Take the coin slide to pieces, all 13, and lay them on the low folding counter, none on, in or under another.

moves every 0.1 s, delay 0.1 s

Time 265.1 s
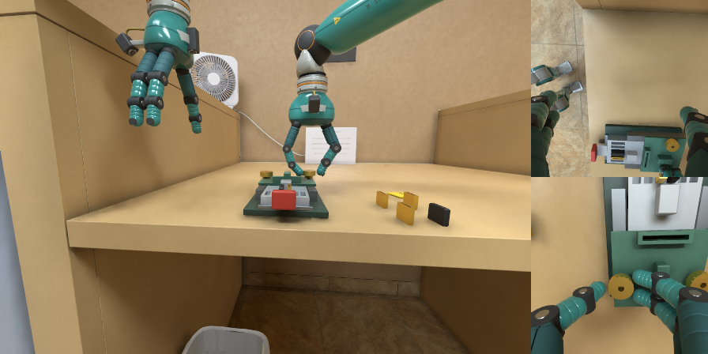C508 R523512361500600500400500509026t500477645i512521646m488521647e578437313 L464491337500600500512500599126t500575645i512426647m488426647e427427272 E482508

Rt500505500i500495500m500495500
Rt500503499i500498499m500498499
Rt500508497i500494498m500494498
Rt500514494i500490496m500490496
Rt500515494i500489496m500489496
Rt500515494i500489496m500488496
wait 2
R500499500500489500500
R500499501500476500500
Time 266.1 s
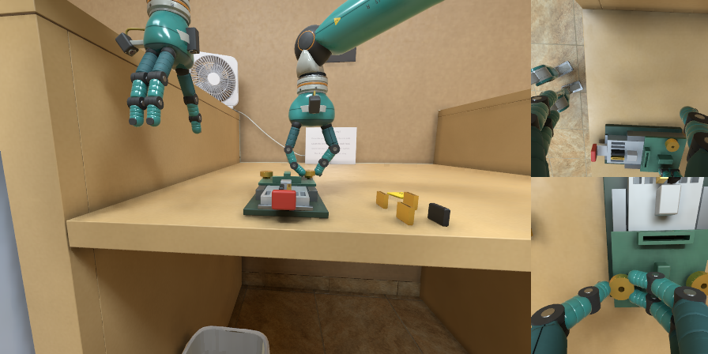C508 R523512361500600500400500509017t500482645i512517646m488517646e578437313 L464491337500600500512500599126t500575645i512426647m488426647e427427272 E482508

R500500501500463500500
R499499501500454500500
R499499501500449500500e500504502
R499499501500448500500
R499499501500448500500
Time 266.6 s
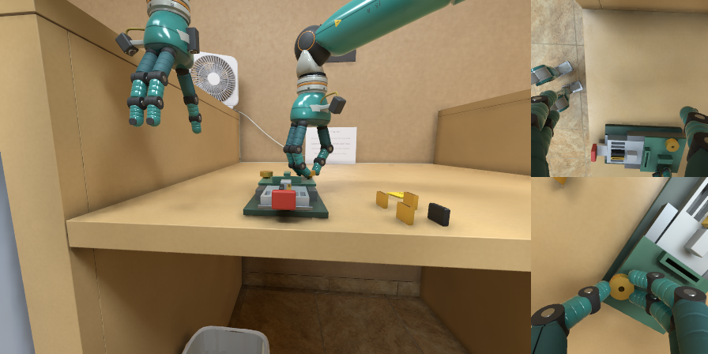C508 R523512361500600500418500443017t500482645i512517646m488517646e579439314 L464491337500600500512500599126t500575645i512426647m488426647e427427272 E482508

R499499501500448500500
R498499501500448500500
R498499500500448500500e500502501
R498499500500447500500
R498499500500447500500
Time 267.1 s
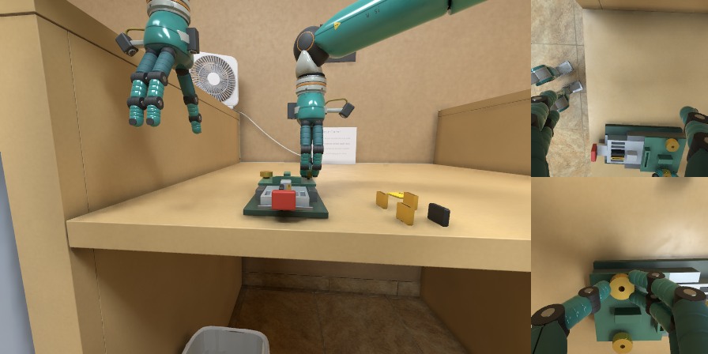C508 R523512361500600500501500400017t500483645i512517646m488517646e580442315 L464491337500600500512500599126t500575645i512426647m488426647e427427272 E482508

R499499500500448500500
R499499499500448500500
R499499499501448500500e501501500
R499499499500448500500
R499499499500448500500
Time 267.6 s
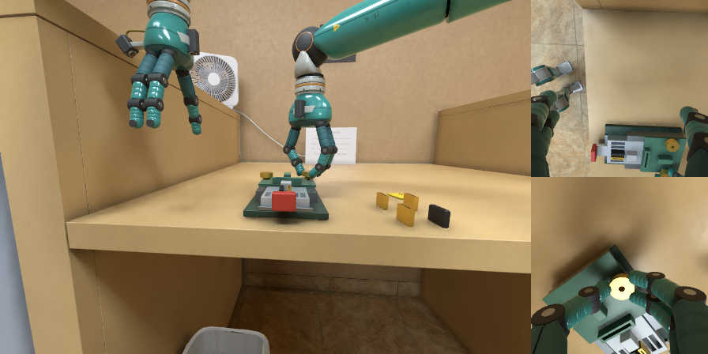C508 R522513361500600500583500444017t500483645i512517646m488517647e581445315 L464491337500600500512500599126t500575645i512426647m488426647e427427272 E482508

R499499499500448500500
R500499499500447500500
R500499499500448500500e502502500
R500499499500448500500
R500499499500448500500
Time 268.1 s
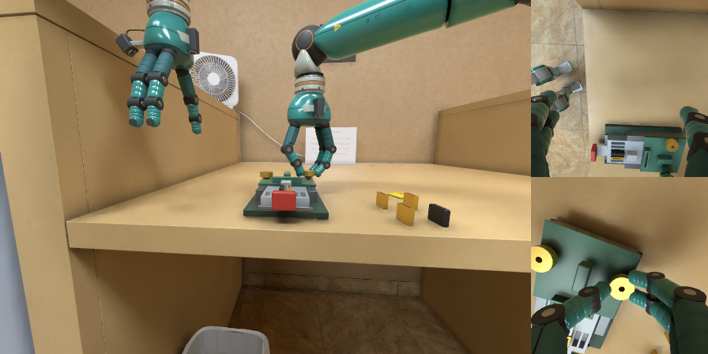C508 R522512360500600500593500537017t500483645i512517646m488517647e582447316 L464491337500600500512500599126t500575645i512426647m488426647e427427272 E482508

R501500499499448500500
R501500499499448500500e502503500
R501500499500448500500
R501499500500448500500
R501500500500448500500
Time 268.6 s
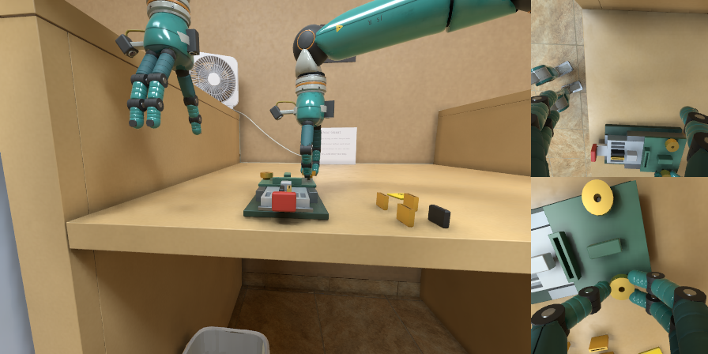C508 R522512360500600500522500598017t500483645i512517646m488517647e583450316 L464491337500600500512500599126t500575645i512426647m488426647e427427272 E482508

R501500500500450500500e501501500
R501500500500458500500
R500499500500470500500
R500500500500484500500
R500500500
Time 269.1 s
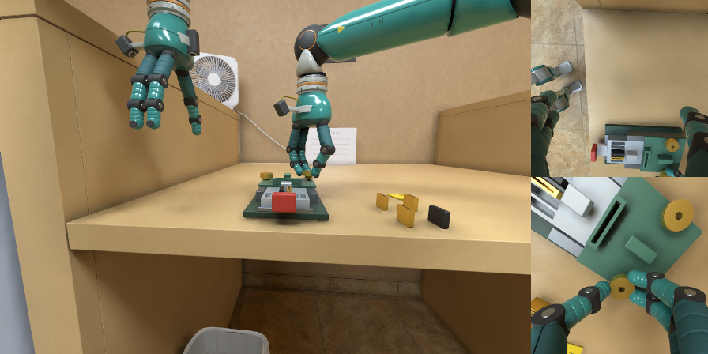C508 R523512360500600500444500583017t500483645i512517646m488517647e583451316 L464492337500600500512500599126t500575645i512426647m488426647e427427272 E482508

hold
hold
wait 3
R500501500
hold
hold
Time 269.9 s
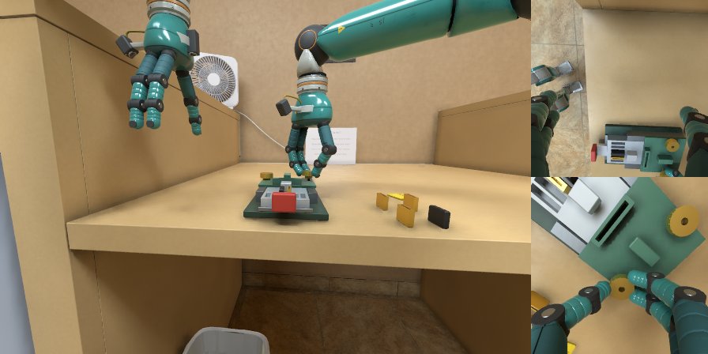C508 R523512360500600500440500580017t500483645i512517646m488517647e584452316 L464492337500600500512500599126t500575645i512426647m488426647e427427272 E482508

hold
R500499500
R500498500
R500497500
R500497500
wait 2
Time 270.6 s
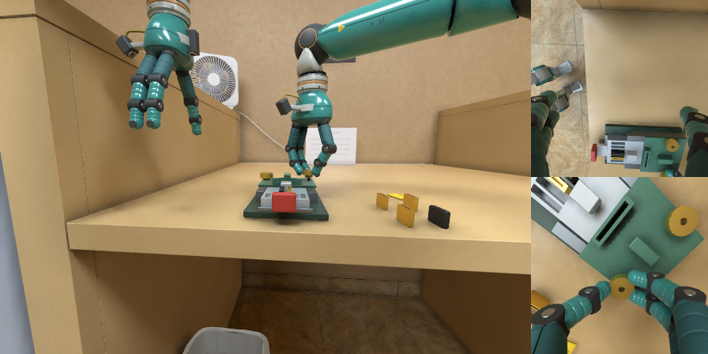C508 R523512360500600500440500580017t500483645i512517646m488517647e583451316 L464492337500600500512500599126t500575645i512426647m488426647e427427272 E482508

Rm500487495
hold
R500499500
R500495500500504500500
R501492500500510500500
R506492501500520500500
R511494501500528500500
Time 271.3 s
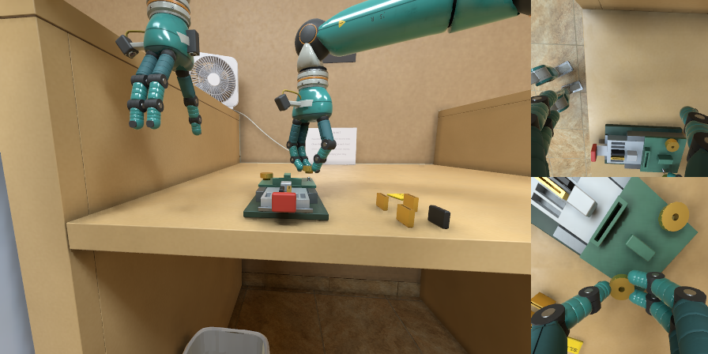C508 R523510360500600500449500586017t500483645i512517646m488517647e584451316 L464492337500600500512500599126t500575645i512426647m488426647e427427272 E482508

R514497501500531500500
R515499501500532500500e509495495
R515499501500532500500
R515498501500532500500
R516499501499533500500
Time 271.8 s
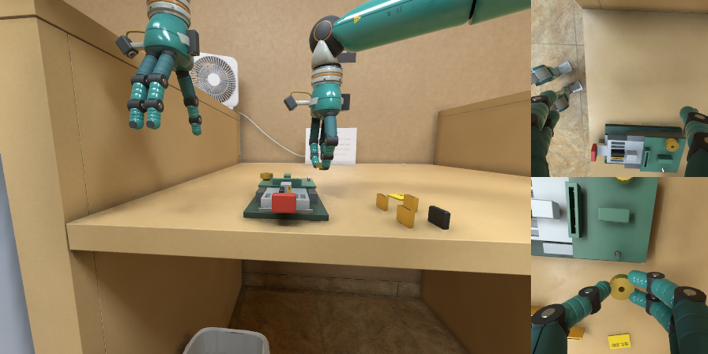C509 R531507362500600500505500600017t500483645i512517646m488517647e588447315 L464490338500600500512500599126t500575645i512426647m488426647e427425273 E482508

R516500501500533500500
R515501501500533500500
R516503502500532500500e509497494
R517505502500532500500
R517507501500533500500
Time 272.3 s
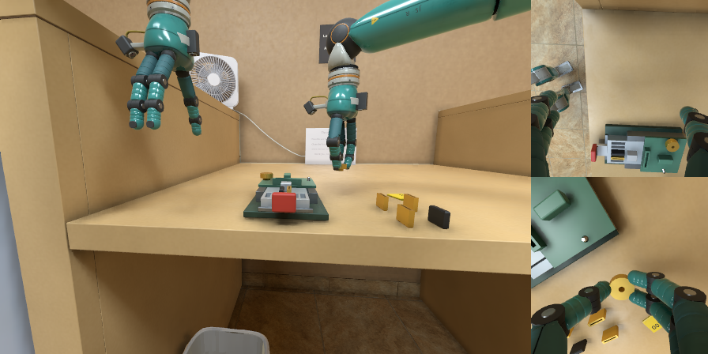C508 R540509361500600500562500578017t500483645i512517646m488517647e593448311 L464492337500600500512500599126t500575645i512426647m488426647e427427272 E482508

R517508501500533500500
R517509501500533500500
R516508501500532500500
R516509501500532500500
R514511501500530500500e506500496
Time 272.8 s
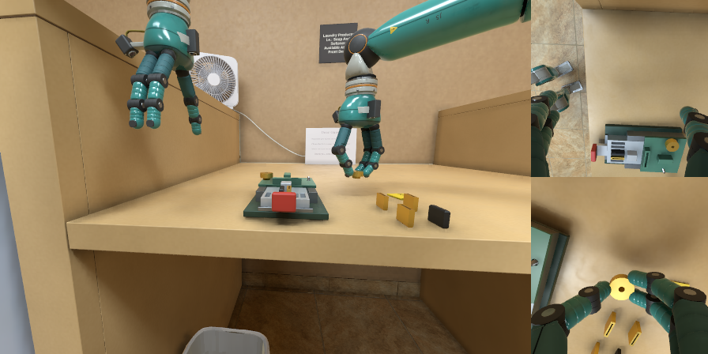C508 R548513362500600500596500528017t500483645i512517646m488517647e599449308 L464491337500600500512500599126t500575645i512426647m488426647e427427272 E482508

R512513501500526500500
R506513501500519500500
R502513500500513500500
R500511500500508500500
R500508500500505500500
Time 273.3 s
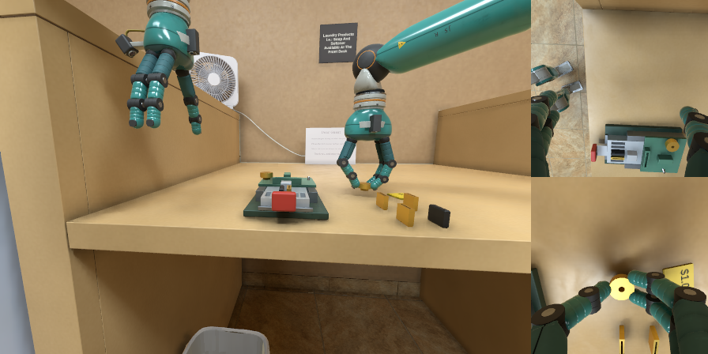C508 R553520362500600500600500491017t500483645i512517646m488517647e601450306 L464491337500600500512500599126t500575645i512426647m488426647e427427272 E482508

R500506500
R500504500
R500502500
R500501500t500510496i500492498m500490496
Rt500503499i500497499m500497499
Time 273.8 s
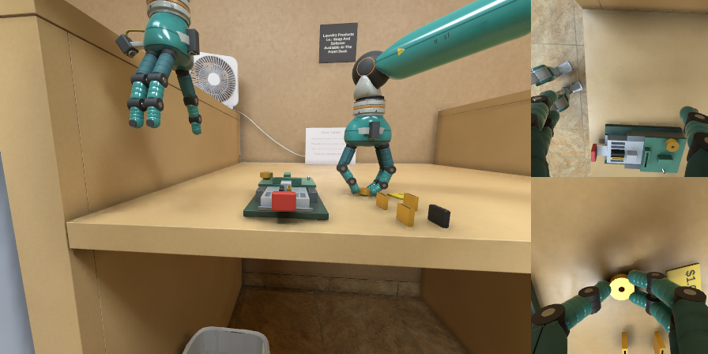C508 R553522362500600500599500488017t500483645i512517646m488517647e601451307 L464491337500600500512500599126t500575645i512426647m488426647e427427272 E482508

Rt500499500i500501500m500501500
Rt500498500i500502500m500502500
Rt500497500i500503500m500503500
Rt500496500i500504500m500504500
Rt500496500i500505500m500505500
Ri500503500m500503500
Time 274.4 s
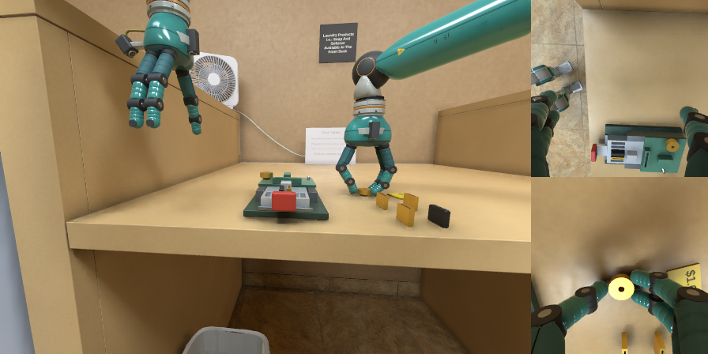C508 R553522362500600500599500488025t500478645i512520646m488521647e601451307 L464491337500600500512500599126t500575645i512426647m488426647e427427272 E482508

hold
hold
R500494500500503500500
R499488500500507500500
R497483500500512500500
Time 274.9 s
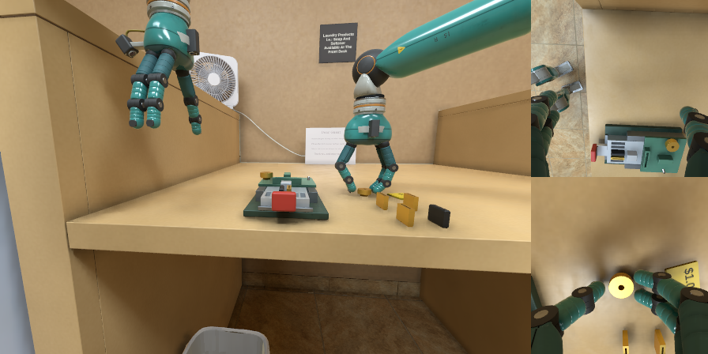C508 R553521362500600500599500485030t500476645i512523646m488523647e601451307 L464491337500600500512500599126t500575645i512426647m488426647e427427272 E482508

R495481500500517500500
R489483500500524500500
R483487500500529500500e488492505
R480489500500531500500
R480490500500532500500
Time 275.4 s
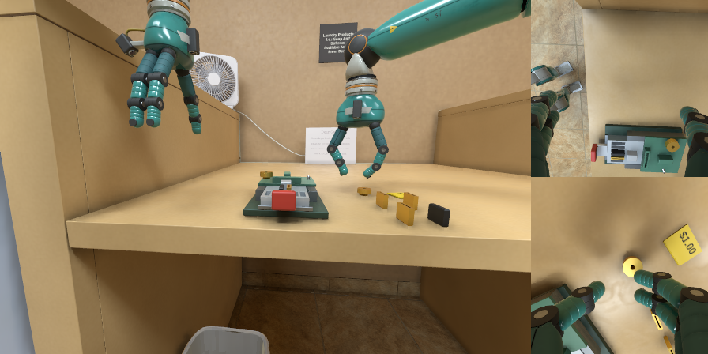C508 R547512363500600500584500446030t500476645i512523646m488523647e598447307 L464491337500600500512500599126t500575645i512426647m488426647e427427272 E482508

R479490500500533500500
R479491499500533500500
R479491499500533500500
R480492500499532500500e484492506
R480495500499532500500
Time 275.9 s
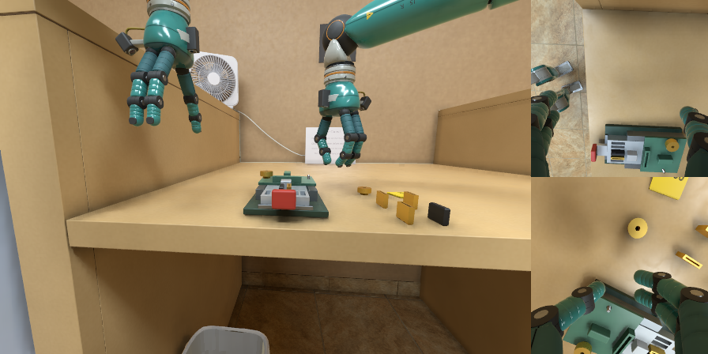C508 R536507362500600500538500407030t500476645i512523646m488523647e591444311 L464491337500600500512500599126t500575645i512426647m488426647e427427272 E482508

R479498501500532500500
R479501501500532500500
R478499501500533500500
R478500501500533500500
R479500501500532500500e481495504
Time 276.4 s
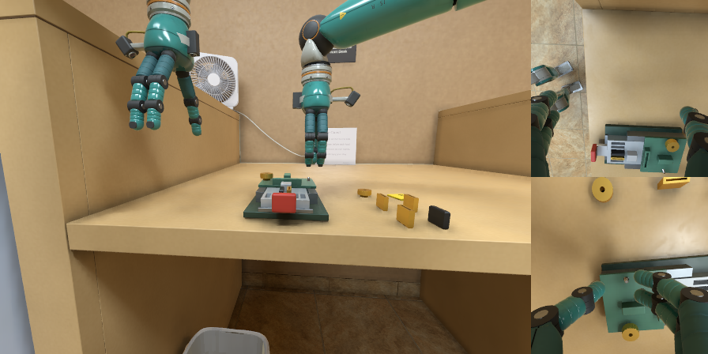C509 R524505364500600500479500402030t500476645i512523646m488523647e582441315 L464490338500600500512500599126t500575645i512426647m488426647e427426273 E482508

R479500501500532500500
R479500501501532500500
R479500501501533500500
R479500500500533500500
R479500500500532500500
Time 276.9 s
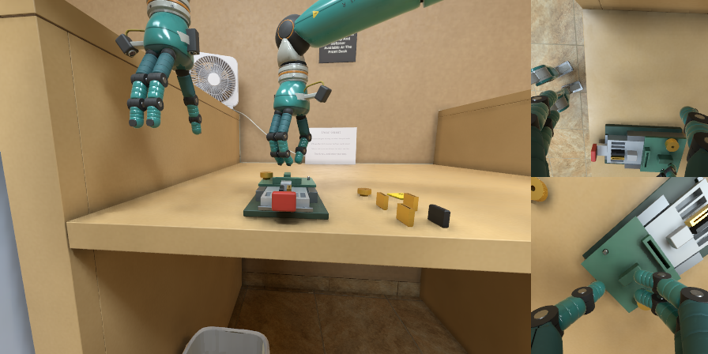C508 R513506363500600500426500432030t500476645i512523646m488523647e572441316 L464491337500600500512500599126t500575645i512426647m488426647e427427272 E482508

R479500500500532500500
R479500501500532500500
R481501501500532500500e480496500
R487505500500528501500
R493508500500523501500
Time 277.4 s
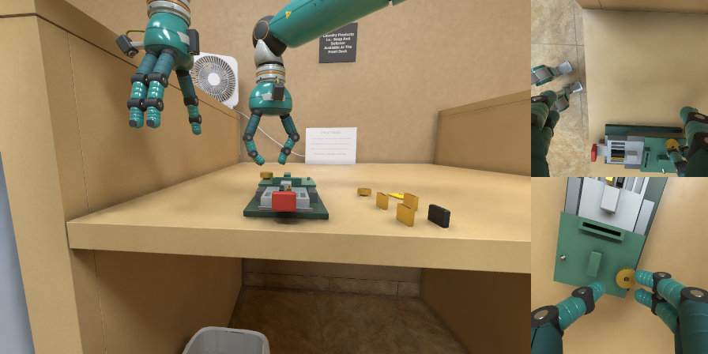C508 R502507363500600500401500485030t500476645i512523646m488523647e561439317 L464491337500600500512500599126t500575645i512426647m488426647e427427272 E482508

R498509500500517500500
R500508501500512500500
R500505500500507500500
hold
hold
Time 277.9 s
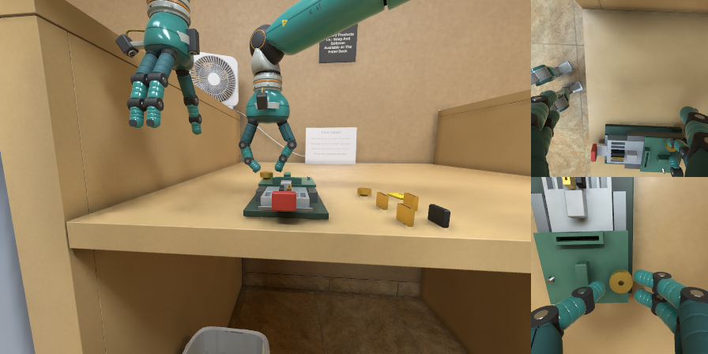C508 R501510363500600500400500510030t500476645i512523646m488523647e559440318 L464491337500600500512500599126t500575645i512426647m488426647e427427272 E482508

hold
R500501500
R500502500m500499500
R500504500i500499500
R500506500
R500506500
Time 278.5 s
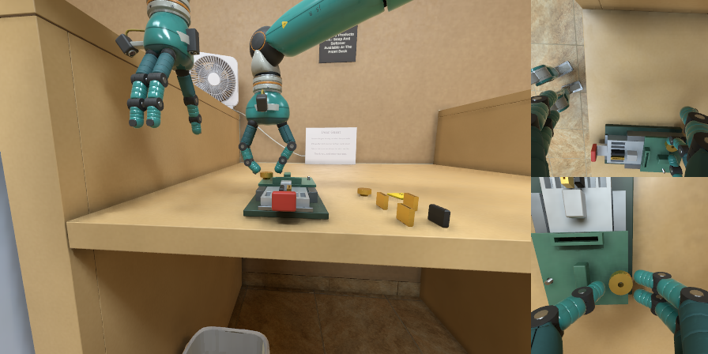C508 R501512363500600500400500509030t500476645i512523646m488523647e559440318 L464491337500600500512500599126t500575645i512426647m488426647e427427272 E482508

R500505500
R500503500
R501502500
Rt500504500i500497500m500496500
Rt500505500i500496500m500495500
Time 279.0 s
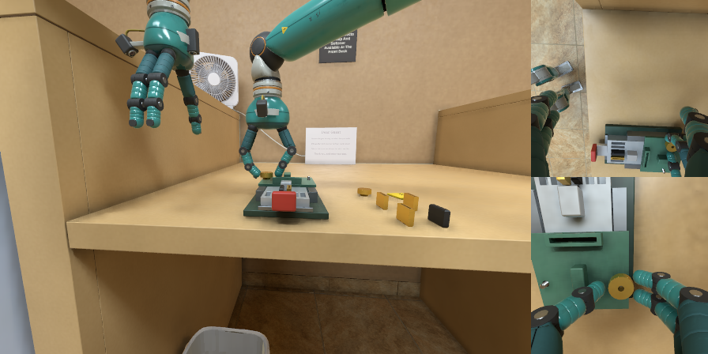C508 R501514363500600500400500509029t500476645i512522646m488522647e559441318 L464491337500600500512500599126t500575645i512426647m488426647e427427272 E482508

Rt500505500i500496500m500495500
Rt500505500i500496500m500495500
R500500500t500504500i500499500m500500499
Rt500505498i500497499m500496498
Rt500510496i500492497m500491497
Rt500514494i500488496m500487496
Rm500488496
Rt500514494
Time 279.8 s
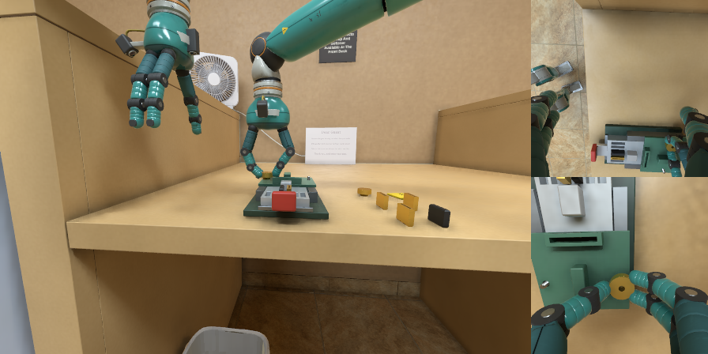C508 R501514363500600500400500509017t500483645i512518646m488517646e559441318 L464491337500600500512500599126t500575645i512426647m488426647e427427272 E482508

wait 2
R500500500500489500500
R500500500500476500500
R499499500500464500500
R499499501500454500500
R499499501500449500500
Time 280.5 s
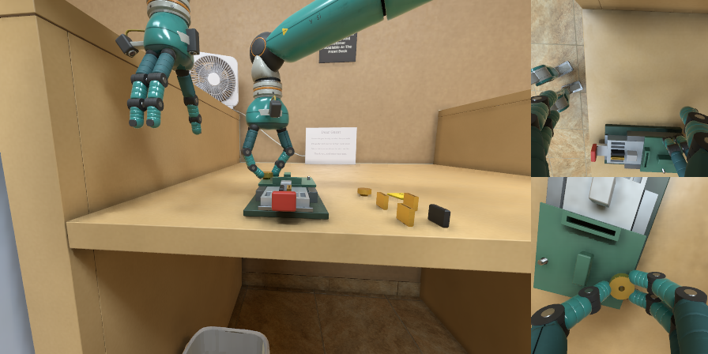C508 R501514364500600500405500469017t500483645i512518646m488517646e559443318 L464491337500600500512500599126t500575645i512426647m488426647e427427272 E482508

R499499500501448500500
R499500500500447500500e501504501
R499499500500447500500
R499499500500448500500
R499499500500448500500
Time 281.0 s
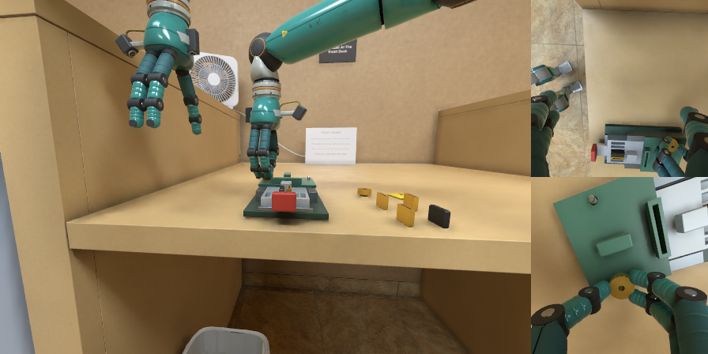C508 R500514364500600500472500404017t500483645i512518646m488516646e560446320 L464491337500600500512500599126t500575645i512426647m488426647e427427272 E482508

R499499500500448500500
R499499500500448500500e501502500
R500499500500448500500
R499500500500448500500
R500500499500448500500
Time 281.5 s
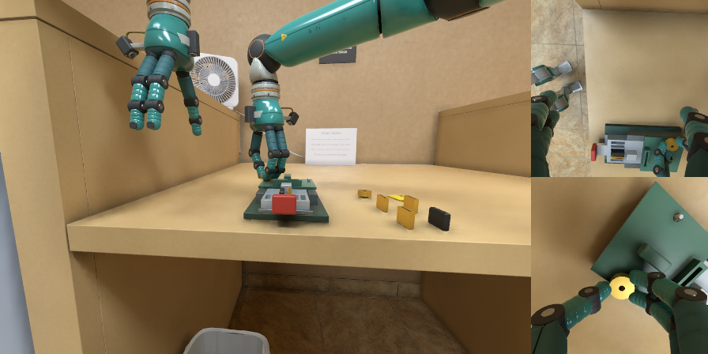C509 R500513365500600500564500423017t500483645i512518646m488517646e560448322 L464491338500600500512500599126t500575645i512426647m488426647e427426273 E482508

R500499499500448501500
R500499500500448501500
R500499500500447500500
R500499500501448500500e501501501
R500500500500448500500
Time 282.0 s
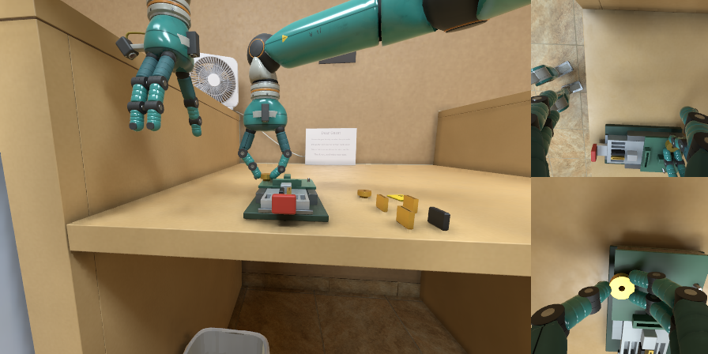C509 R500513364500600500600500510017t500483645i512518646m488517646e561451322 L464491338500600500512500599126t500575645i512426647m488426647e427426273 E482508

R500499500500448500500
R500499500500448500500
R500499500500448501500
R500499500500448501500
R500499500500447500500e501501500
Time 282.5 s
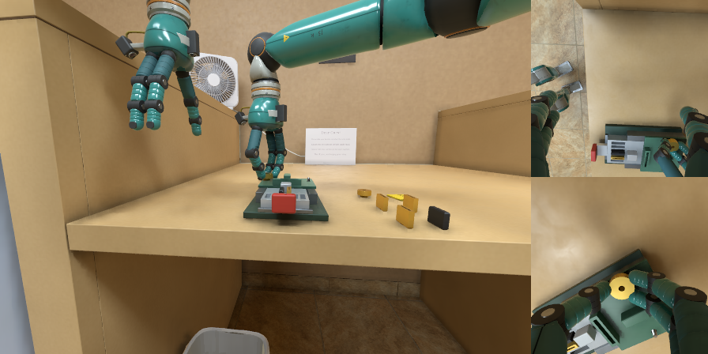C509 R500513364500600500549500587017t500483645i512518646m488517646e562453323 L464490338500600500512500599126t500575645i512426647m488426647e427426273 E482508

R500499500500447500500
R500499501500448500500i500488496
R500499501500450501500
R500499500500458500500
R499499500500469500500
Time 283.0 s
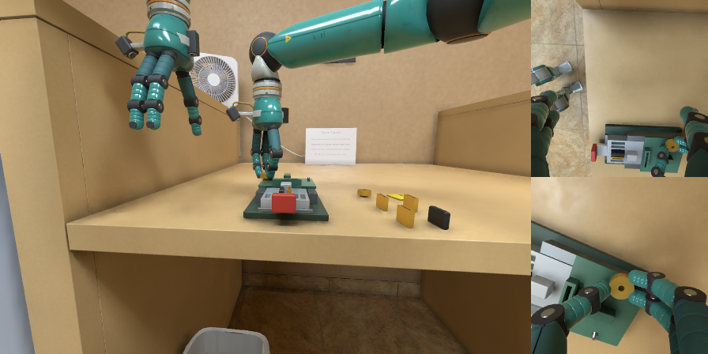C509 R501512364500600500458500591017t500483645i512518646m488516646e563454323 L464490338500600500512500599126t500575645i512426647m488426647e427426273 E482508

R499499500500484500500
R499499500500495500500
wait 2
Rt500507497i500494498m500495498
Rt500501500i500499500m500499500
Rt500499500i500502500m500502500
Rt500498500i500503500m500503500
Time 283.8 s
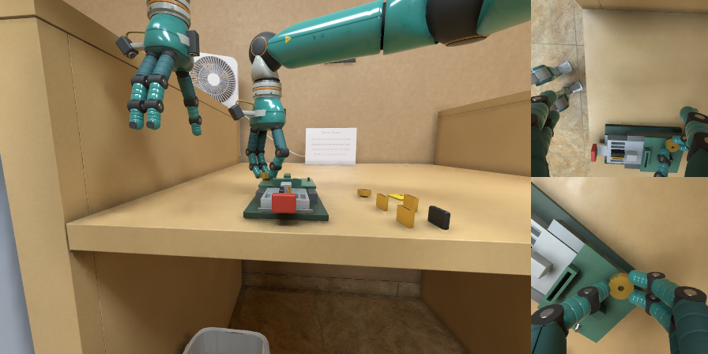C509 R501512364500600500440500580019t500481645i512518646m488517646e563455323 L464490338500600500512500599126t500575645i512426647m488426647e427426273 E482508

Rt500498500i500503500m500503500
Rm500502500
hold
hold
R500500500500505500500t500499500i500501500m500502500
R500500500500516500500t500498500
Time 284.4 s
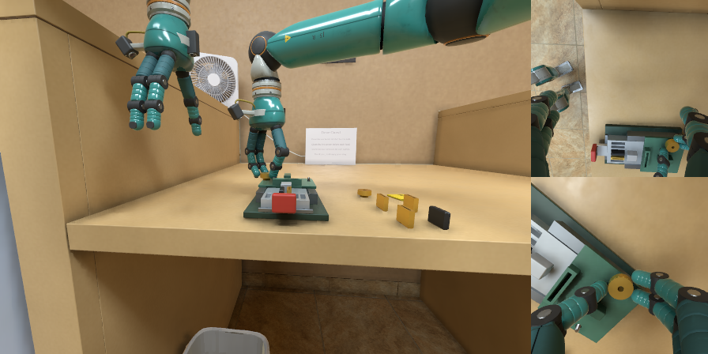C509 R501512364500600500441500581025t500479645i512521646m488520646e563455323 L464490338500600500512500599126t500575645i512426647m488426647e427426273 E482508

R500499500500529500500i500501500e500495499
R499499500500542500500
R499498500500550500500
R499498500500552500500
R500500500500552500500
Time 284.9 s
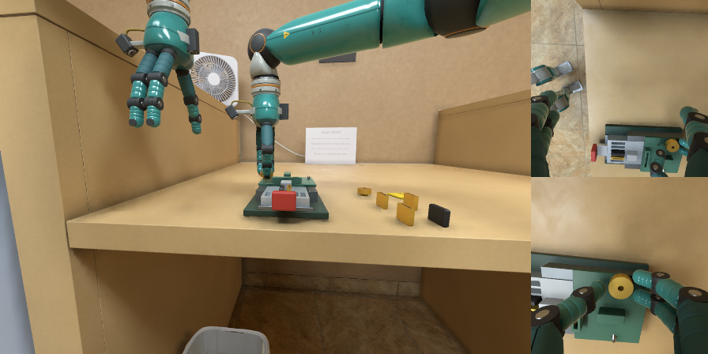C508 R500512363500600500506500600028t500477645i512522647m488522646e563454322 L464491337500600500512500599126t500575645i512426647m488426647e427427272 E482508

R499500500500552500500e499494499
R499500500500552500500
R499500500500552500500
R499500501500552500500
R500499502501552500500
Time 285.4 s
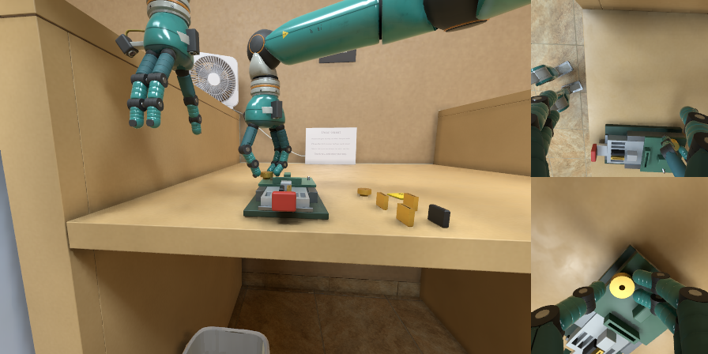C508 R500513363500600500586500552028t500477645i512522647m488522646e562452321 L464491337500600500512500599126t500575645i512426647m488426647e427427272 E482508

R500500501500552500500e499493498 Le500500500
R500500501500552500500
R500500501500552500500
R500500501500553500500
R501500501500552500500
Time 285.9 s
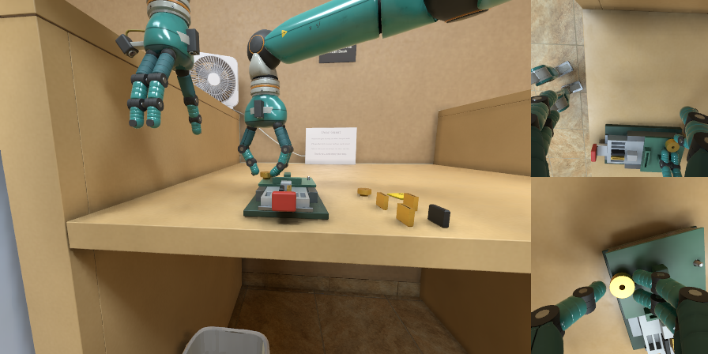C508 R500513364500600500591500459028t500477645i512522647m488522646e561450321 L464491337500600500512500599126t500575645i512426647m488426647e427427272 E482508

R501500501500552500500
R501500500500552500500
R501500500500552500500e498492498
R501500500500552500500
R501499500500552500500
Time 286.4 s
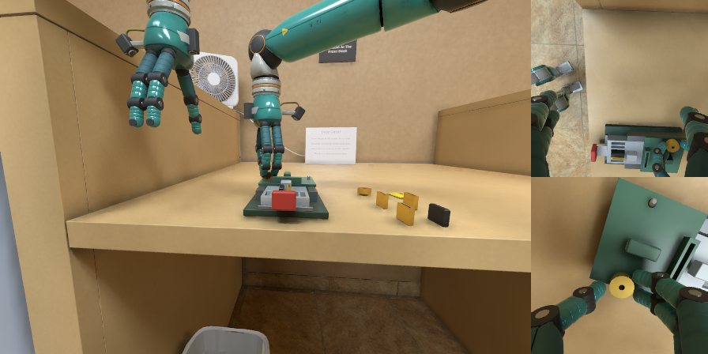C508 R500512364500600500517500401028t500477645i512522647m488522646e560447320 L464491337500600500512500599126t500575645i512426647m488426647e427427272 E482508

R501499500500553500500
R501500500500552500500
R501501500500552500500
R501501500500552500500
R501502499500552500500e497492498
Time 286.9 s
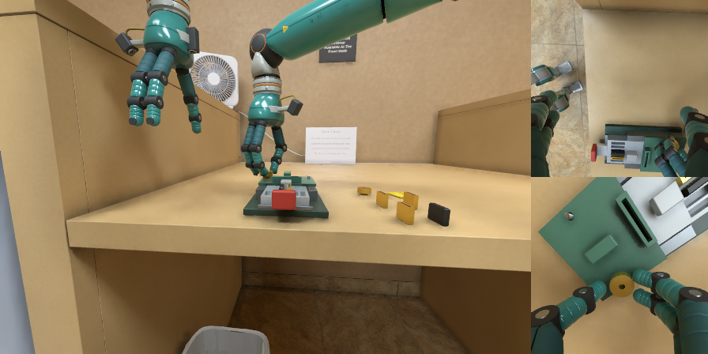C508 R501512364500600500428500431028t500477645i512522647m488522646e560444319 L464491337500600500512500599126t500575645i512426647m488426647e427427272 E482508

R500501499500552500500
R500501499500546500500
R500502499500536500500
R500501499500523500500
R499500499500510500500
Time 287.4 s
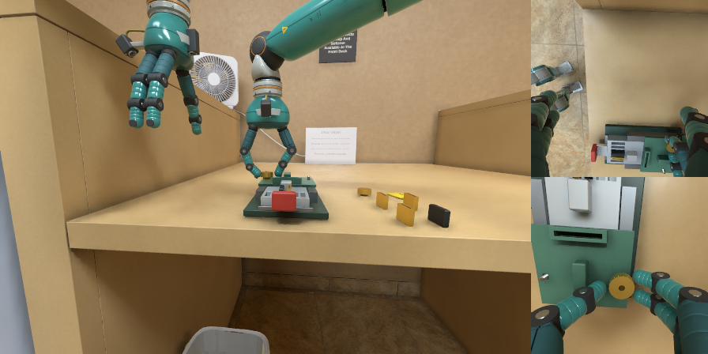C508 R501513364500600500400500504028t500477645i512522647m488522646e559441318 L464491337500600500512500599126t500575645i512426647m488426647e427427272 E482508

hold
hold
Rt500505500i500495500m500495500
hold
Rt500505500i500495500m500495500
Rt500501500i500498500m500498500
